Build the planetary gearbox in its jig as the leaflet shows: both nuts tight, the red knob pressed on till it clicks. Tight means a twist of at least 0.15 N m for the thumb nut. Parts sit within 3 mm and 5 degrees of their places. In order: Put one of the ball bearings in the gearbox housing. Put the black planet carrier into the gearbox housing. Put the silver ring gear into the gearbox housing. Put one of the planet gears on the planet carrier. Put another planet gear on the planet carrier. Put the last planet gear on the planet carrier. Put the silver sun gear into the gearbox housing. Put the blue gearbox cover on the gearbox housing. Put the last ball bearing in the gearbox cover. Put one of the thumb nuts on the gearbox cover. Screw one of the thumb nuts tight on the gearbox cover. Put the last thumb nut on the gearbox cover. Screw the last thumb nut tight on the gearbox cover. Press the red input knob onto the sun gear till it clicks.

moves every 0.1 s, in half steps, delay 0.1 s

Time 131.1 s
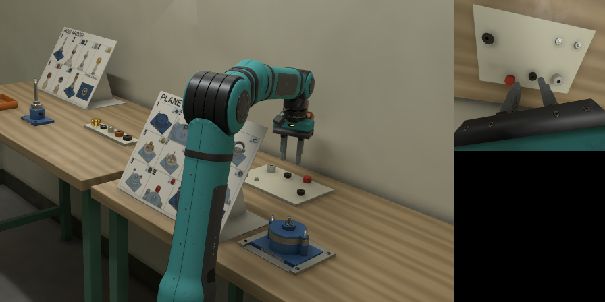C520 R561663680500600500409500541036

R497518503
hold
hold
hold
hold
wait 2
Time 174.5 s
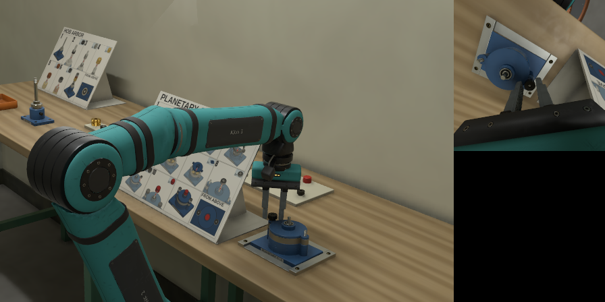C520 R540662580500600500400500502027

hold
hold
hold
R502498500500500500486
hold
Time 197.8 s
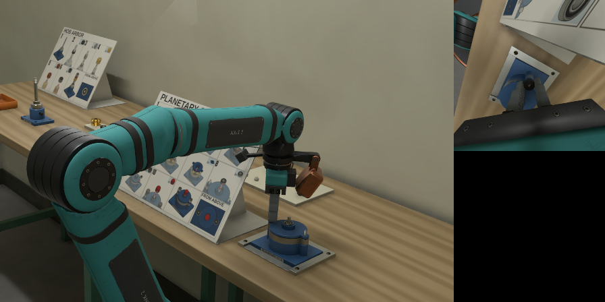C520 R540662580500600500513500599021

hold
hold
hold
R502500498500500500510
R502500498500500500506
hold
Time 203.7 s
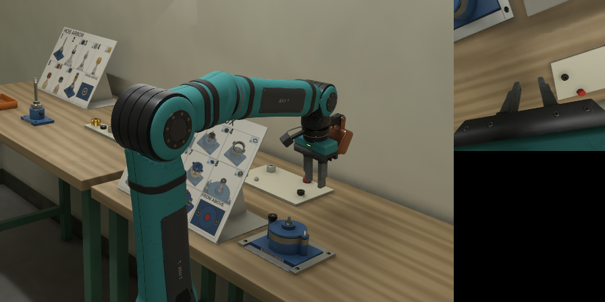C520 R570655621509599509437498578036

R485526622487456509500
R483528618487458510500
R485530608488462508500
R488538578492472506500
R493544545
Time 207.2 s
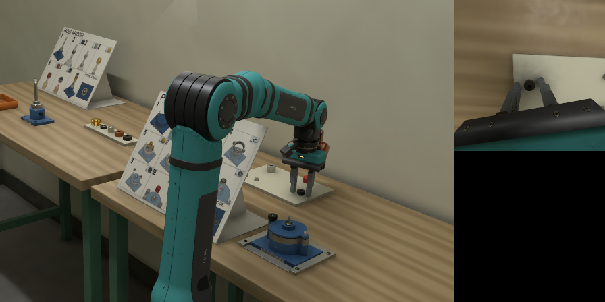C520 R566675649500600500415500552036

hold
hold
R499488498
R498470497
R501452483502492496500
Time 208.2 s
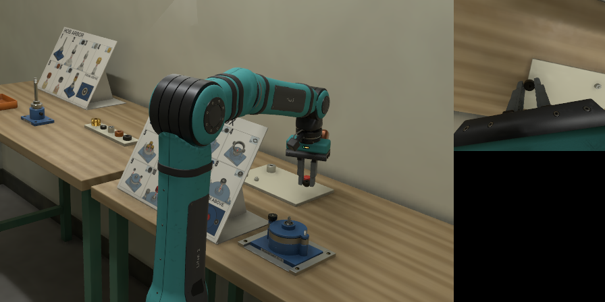C520 R569663638507600504406505535021

R522438373509438476500
R517444371506434480500
R507450366502432484500
R497458364497430488500
R482466361494430494500
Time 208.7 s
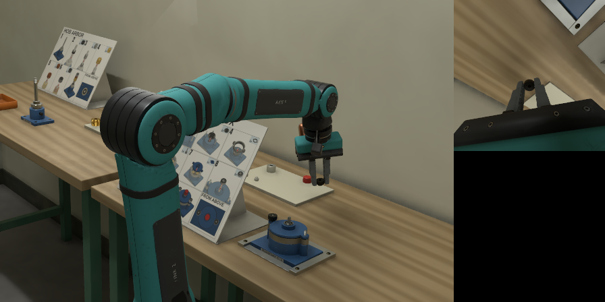C520 R573652612516598515402518491021

R472476359490428499500
R461486358483426502500
R453494360479426505500
R447500358475426510500
R443504359472426511500
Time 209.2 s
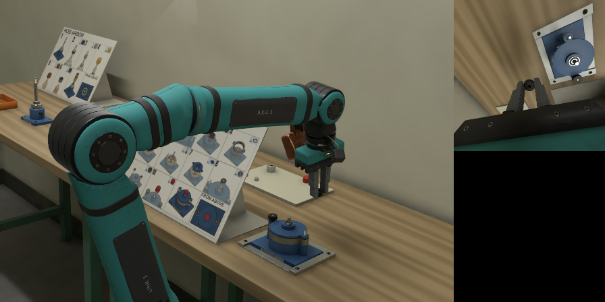C520 R566648584509599514420515443021

R447510374474432510500
R457522398477446509500
R471534430485464507500
R485546462
R495542482
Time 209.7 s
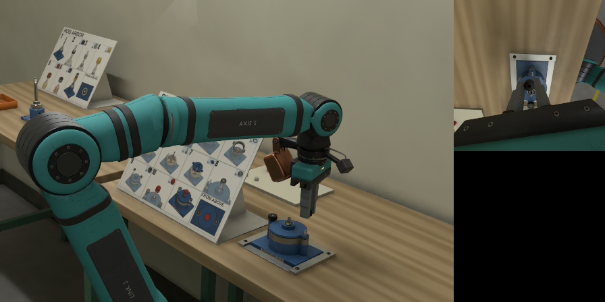C520 R557652563501600501448502415021

R499528494
R501512497
hold
hold
hold
hold
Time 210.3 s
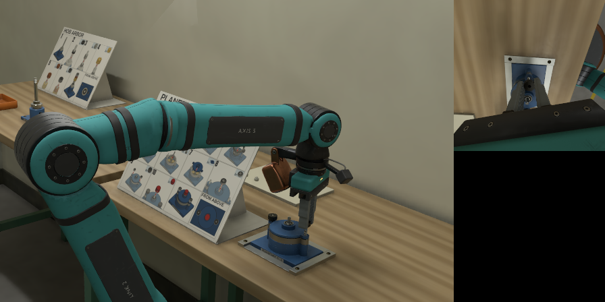C520 R557657562500600500449500414021

hold
R502500499
R503500501
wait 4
R503504498
R503510498
R503512498
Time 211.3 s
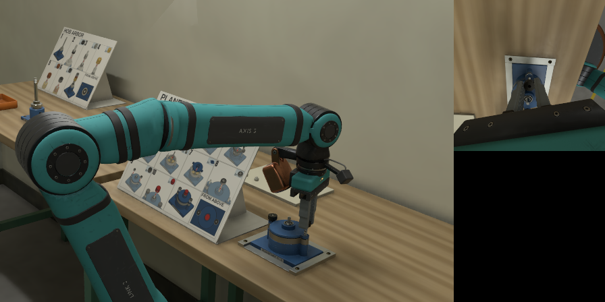C520 R557657562500600500449500414021

R502512499
R501512497
R501514497
R501514497
R502514499
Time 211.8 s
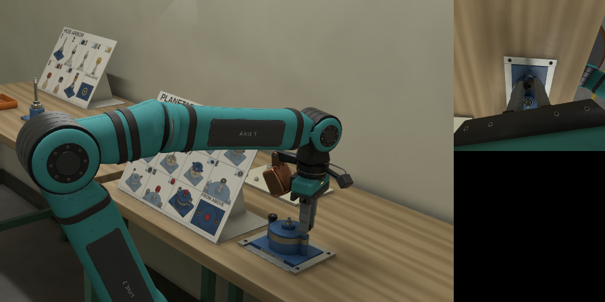C520 R558660562500600500449500414021

hold
hold
hold
R502502499500542500500
R502502499500586500500
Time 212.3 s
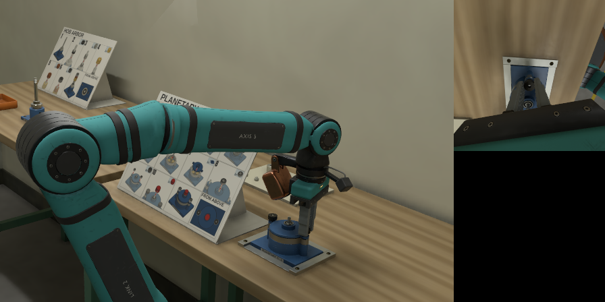C520 R558661562500600500449500414021

R502502499500622500500
R502502499500634500500
R503502500500638500500
R503502499500640500500
R503502499500640500500
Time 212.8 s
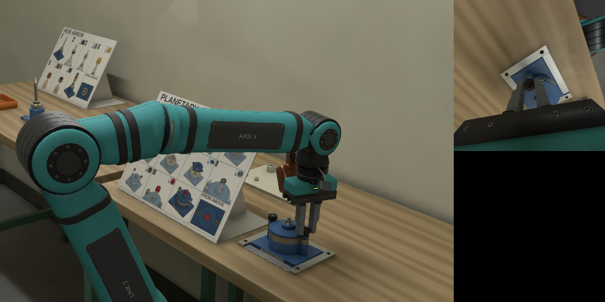C520 R557661562500600500405500470021

R502502498500640500500
R504502500500640500500
R504502499500640500500
R504502498500640500500
R504502499500640500500
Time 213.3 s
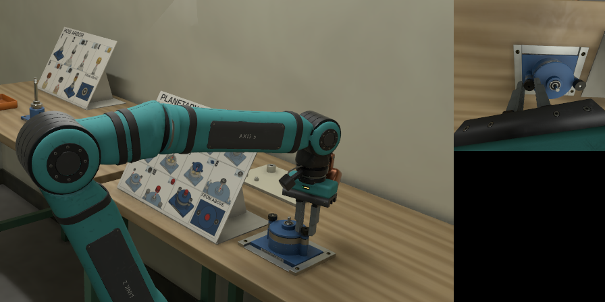C520 R557661562500600500421500562021

R504502498500640500500
R504502498500640500500
R505502497500640500500
R504502499498640500500
R504500498498640500500
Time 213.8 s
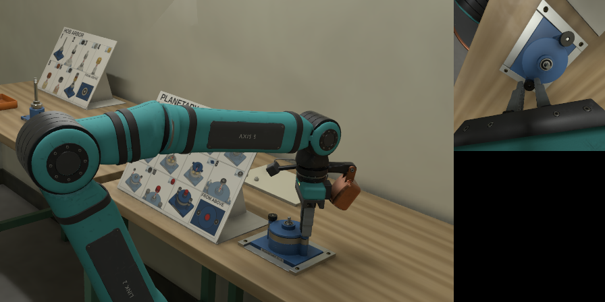C520 R557662562500600501506499600021

R503500497498640501500
R505500497500640500500
R505500496499640498500
R504500496499640499500
R504500498497640501500
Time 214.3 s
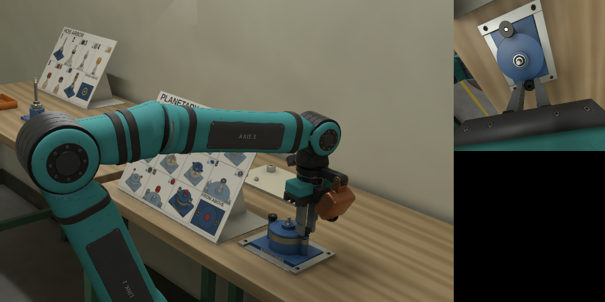C520 R557662562500600501586500551021

R503500497499640502500
R503500496500640500500
R504500496500640500500
R503500497500632500500
R503500497500598500500
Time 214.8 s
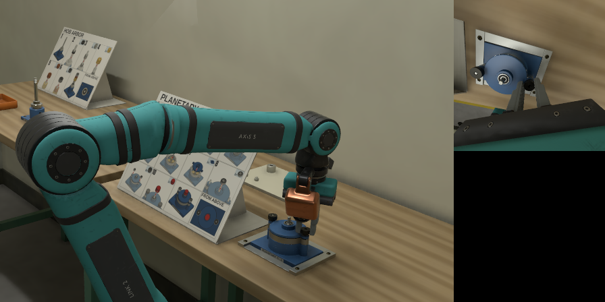C520 R557662562500600500591500458021

hold
hold
hold
hold
hold
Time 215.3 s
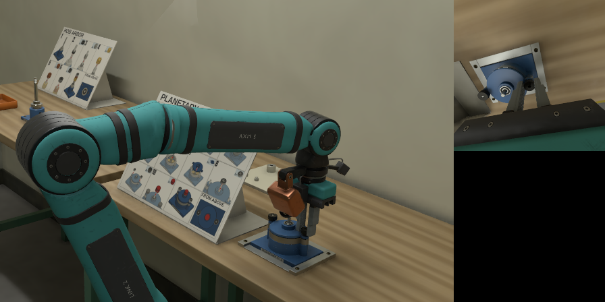C520 R557662562500600500565500424021

R503500497500502500510
R503500497500500500506
hold
R501500498500500500500
R501498498500476500500
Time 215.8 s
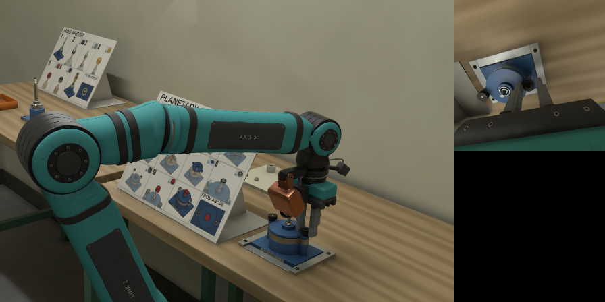C520 R558662562500600500565500424027

R501498498500432500500
R501498499500388500500
R499500499500362500500
R499500498500354500500
R499500498500352500500
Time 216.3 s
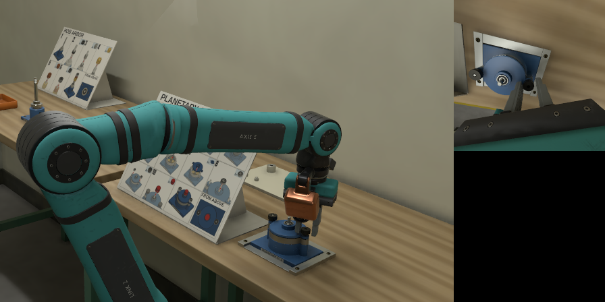C520 R558662562500600500596500473027

R502498498500350500500
R502498498500350500500
R500498498500350500500
R500498500500350500500
R500498500501350498500
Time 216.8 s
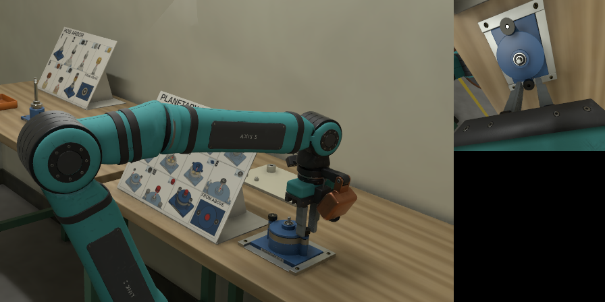C520 R558662562500600500571500570027

R502500499502350499500
R501500497502352499500
R501500498500352500500
R500498498500352500500
R500498498500350500500
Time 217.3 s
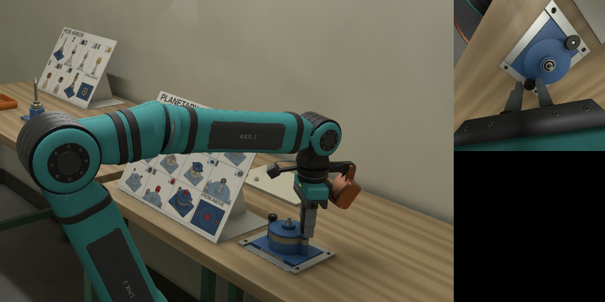C520 R558662562500600500475500597027

R501498498500350500500
R501498498500350500500
R501500499500350500500
R502500499501350502500
R502500499501350502500
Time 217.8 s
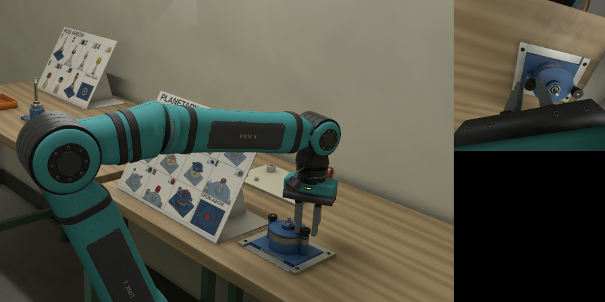C520 R558662562500600500404500527027

R502498498500352502500
R500498498500352500500
R501498498500352500500
R500498500500350500500
R501500498500350500500
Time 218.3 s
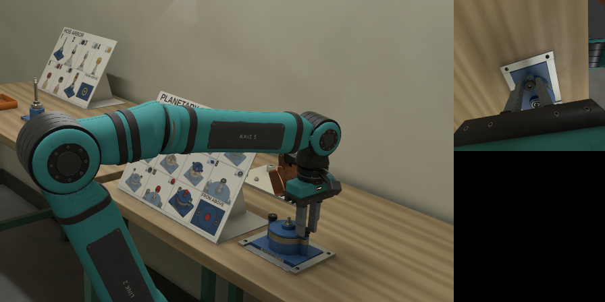C520 R558662562500600500428500430027

R502500499500350500500
R501500497500350500500
R500498500500376500500
R500498500500420500500
hold
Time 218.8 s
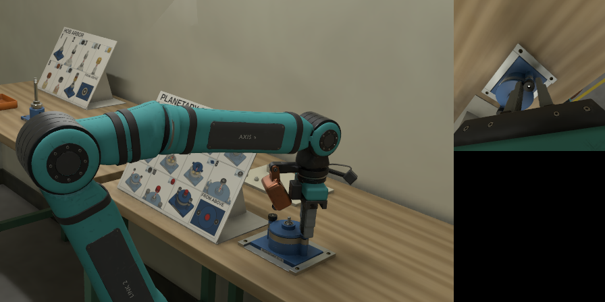C520 R558662562500600500519500402027

hold
hold
hold
R501500498499500502486
hold
hold
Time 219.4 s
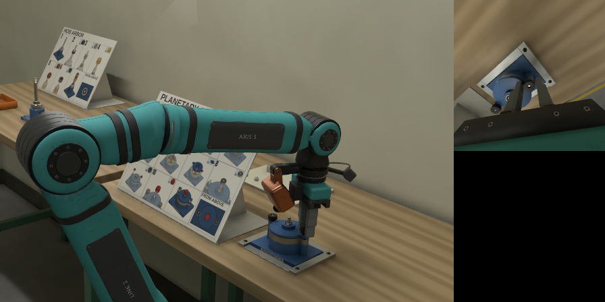C520 R558662562500600500529500404026

R501498496500500500500
R501498496500508500500
R501500496500546500500
R501500496500592500500
R500500498500628500500
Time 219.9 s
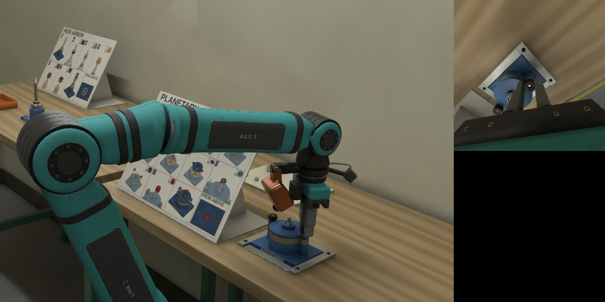C520 R558662562500600500517500401021

R502500498500644500500
R502500498500648500500
R501500497500650500500
R502500499500650500500
R502500499500650500500
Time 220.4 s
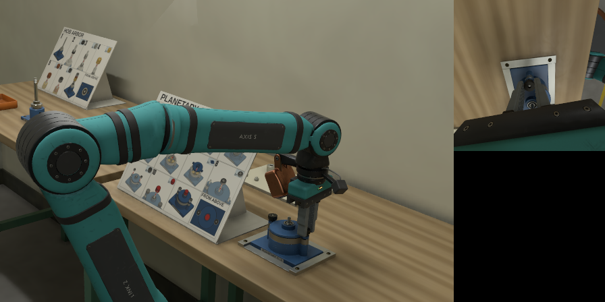C520 R558662562500600500427500432021

R503500500500650500500
R503500499500650500500
R502500498500650500500
R504500500500650500500
R504500499500648500500
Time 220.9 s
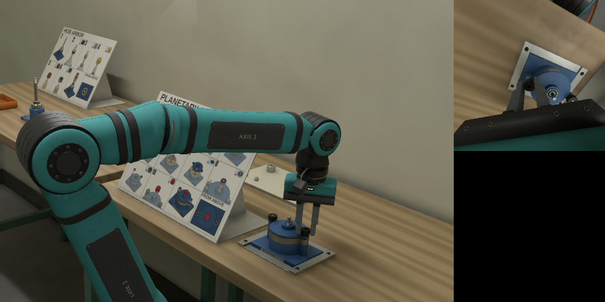C520 R557662562500600500405500530021

R504500498500648500500
R504500499500650500500
R504500498499650499500
R505500499498650499500
R505500497498650499500
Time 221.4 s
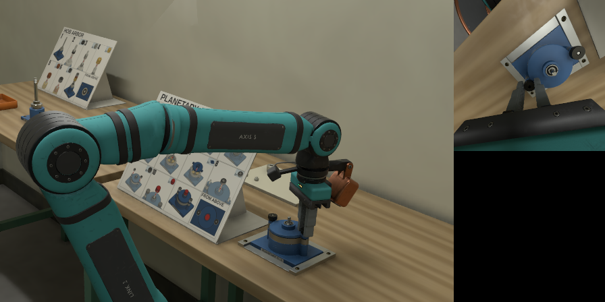C520 R557662562499600500478500598021

R504500498498650498500
R506500497498650498500
R505500496497650499500
R505500497500650500500
R505500496500650500500
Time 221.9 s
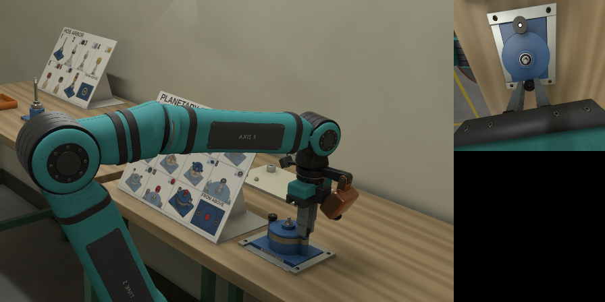C520 R557662562500600500574500568021

R505500496500648500500
R503500497497648501500
R503500497498648502500
R504500496498650500500
R503500495500642500500
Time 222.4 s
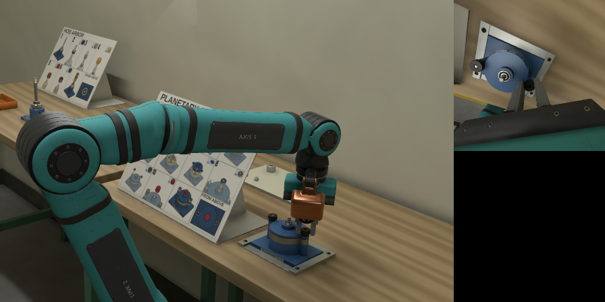C520 R557662562500600500596500471021

R503498497500604500500
R502498496500558500500
hold
hold
hold
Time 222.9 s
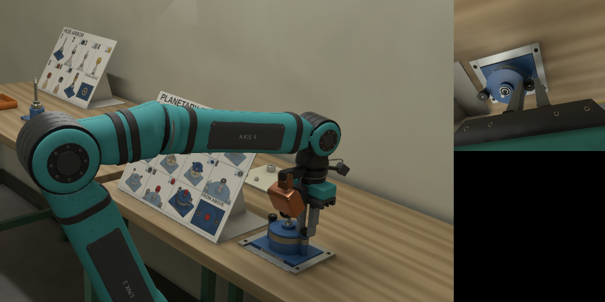C520 R558662562500600500565500424021

hold
R503498497500500500510
R503498497500500500506
hold
hold
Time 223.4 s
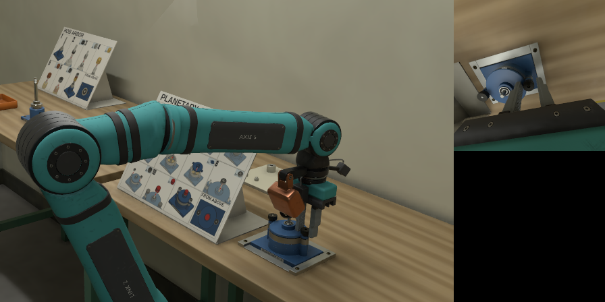C520 R558662562500600500565500424027

R501500498500474500500
R501500498500430500500
R501500499500388500500
R499498499500362500500
R499498498500354500500
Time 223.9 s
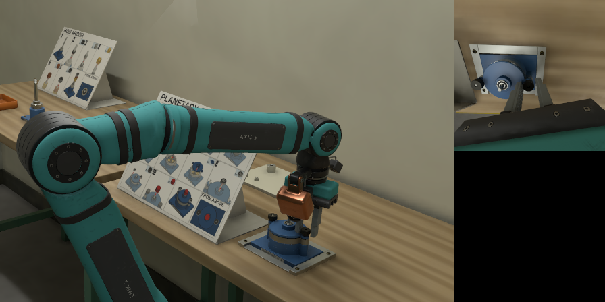C520 R558662562500600500589500454027

R499498498500350500500
R502500498500350500500
R502500498500350500500
R501500498500350500500
R500498500501350498500
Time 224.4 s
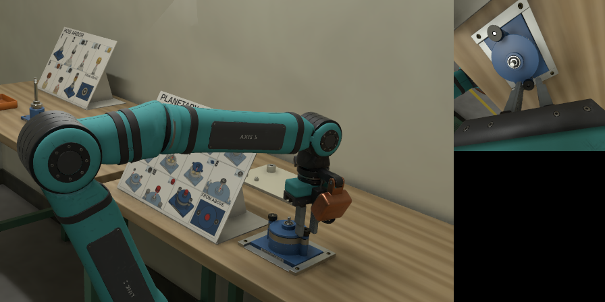C520 R558662562500600500584500554027

R500498500501350498500
R502498499502352499500
R501498497500352500500
R501500498500352500500
R500500498500350500500
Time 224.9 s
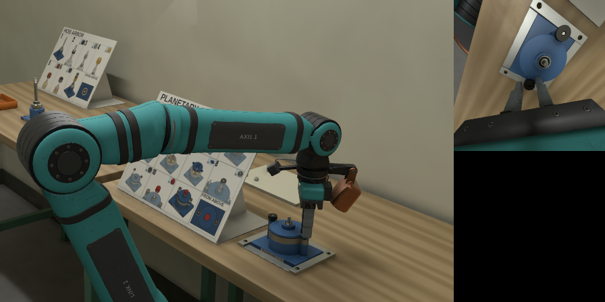C520 R558662562500600500496500600027

R500500498500350500500
R501498498500350500500
R501498498502350501500
R501498499501350501500
R502498499501350502500
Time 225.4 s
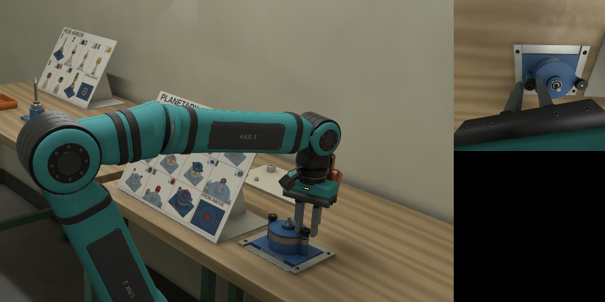C520 R558662562500600500411500546027

R502498499500352500500
R500500498500352500500
R500500498500352500500
R500500498500350500500
R501498498500350500500
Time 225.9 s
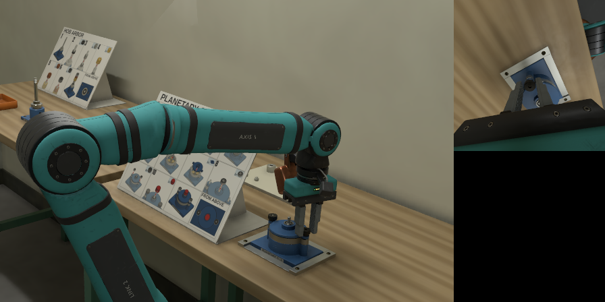C520 R558662562500600500415500447027

R501498498500350500500
R502498499500350500500
R502500499500350500500
R500500500500376500500
R500500500500420500500
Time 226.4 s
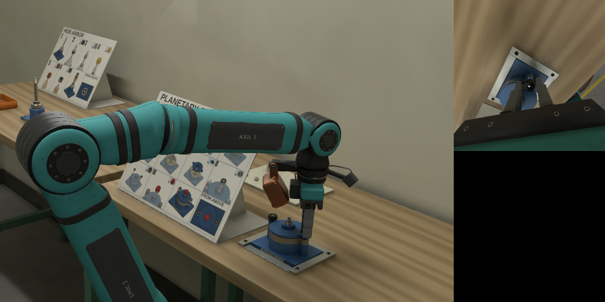C520 R558662562500600500504500400027

R500498498
hold
hold
hold
R501500498500500500486
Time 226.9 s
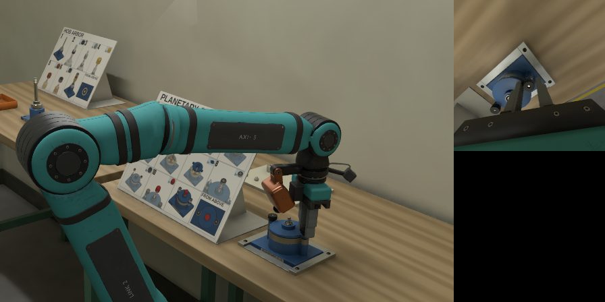C520 R558662562500600500529500404027

hold
hold
hold
R501500498499508502500
R501500498499546502504
R501500498499592502500
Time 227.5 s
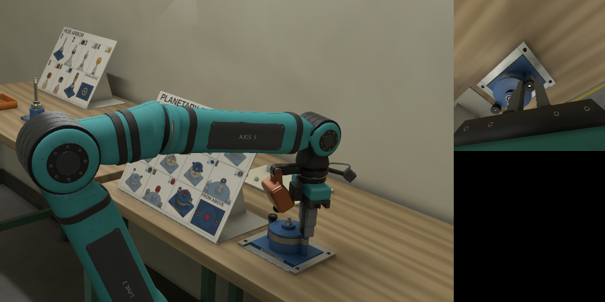C520 R558662562500600500527500404021

R500500498500628500500
R502500498500644500500
R502500498500648500500
R502500499500648500500
R502500499500650500500
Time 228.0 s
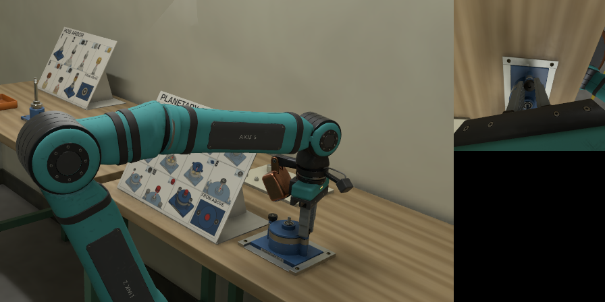C520 R558662562500600500442500418021

R502500499500650500500
R503500500500650500500
R502500501500650500500
R502500500500650500500
R504500500500650500500
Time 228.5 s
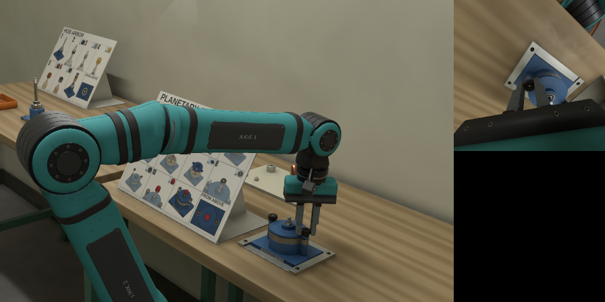C520 R557662562500600500400500509021

R504500501500648498500
R504500500499648498500
R504500499500650497500
R506500500500650497500
R505500499499650497500
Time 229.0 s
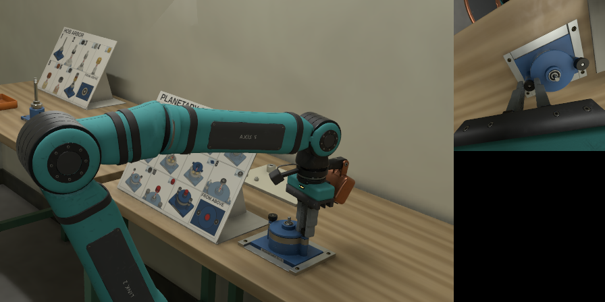C520 R557662562499600500458500591021

R504500499500650500500
R506500499500650500500
R506500497500650500500
R506500498497650499500
R505500497497650499500
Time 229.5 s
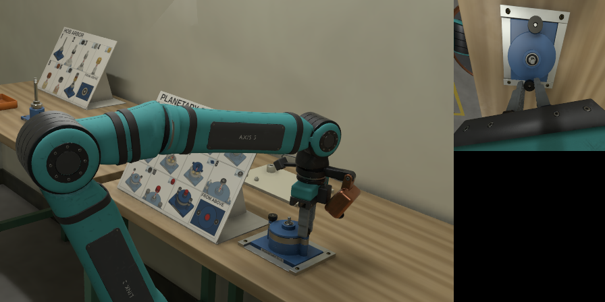C520 R557662562499600501558500582021

R506500498497650500500
R505500496500648500500
R503500497500648500500
R503500497500650500500
R504500496498650500500
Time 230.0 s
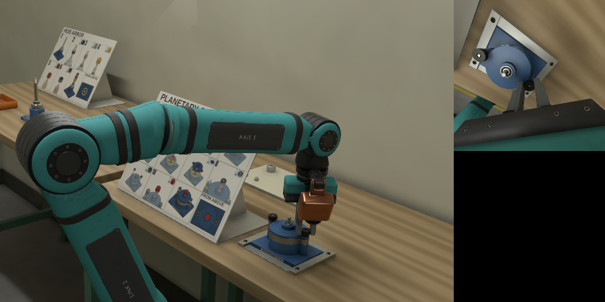C520 R557662562500600501600500491021

R504500497498642500500
R503500497498602501500
R502500496500558500500
hold
hold
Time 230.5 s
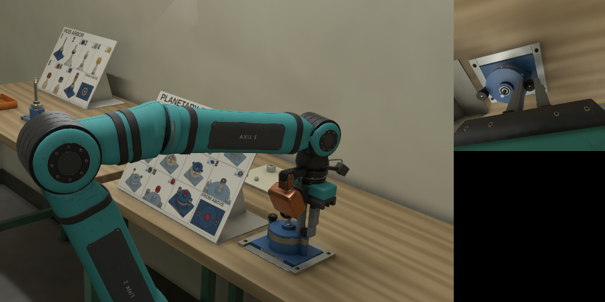C520 R558662562500600500566500425021

hold
hold
R503500497500500500510
R503500497500500500506
hold
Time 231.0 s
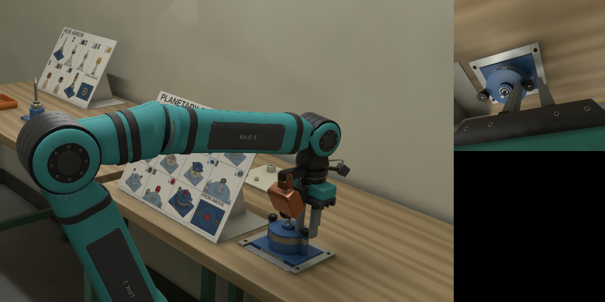C520 R558662562500600500565500424031

hold
R500498500500474500500
R500498500500430500500
R501498499500388500500
R500498497500362500500
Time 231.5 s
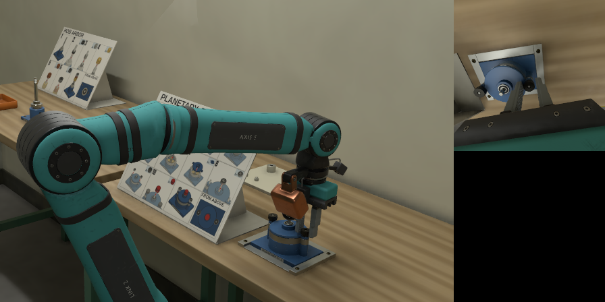C520 R558662562500600500579500438027

R501498497500354500500
R499498498500350500500
R500498500500350500500
R500500500500350500500
R500500498500350500500
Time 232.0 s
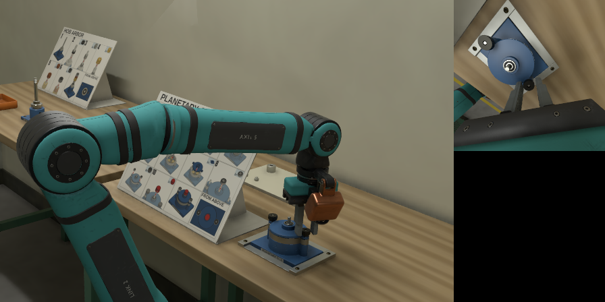C520 R558662562500600500594500535027

R501500498500350500500
R501498498500350500500
R502498499502352499500
R501498497502352499500
R501498498502352499500
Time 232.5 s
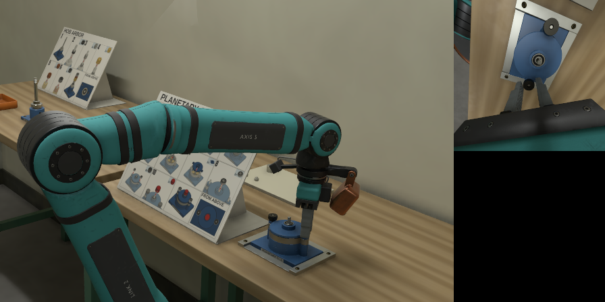C520 R558662562500600500517500599027

R500500498500350500500
R500500498500350500500
R501500498500350500500
R501498498500350500500
R501498499500350500500
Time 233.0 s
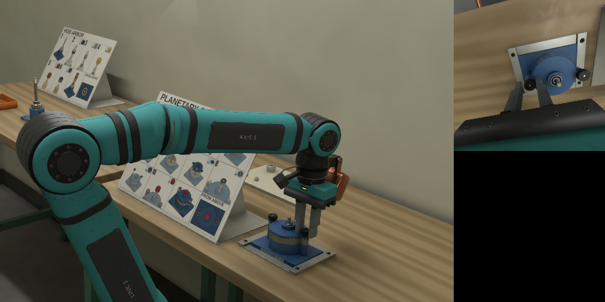C520 R558662562500600500423500564027

R502498499500350500500
R502498499501350502500
R502500498500352502500
R500500498500352502500
R501500498500352500500
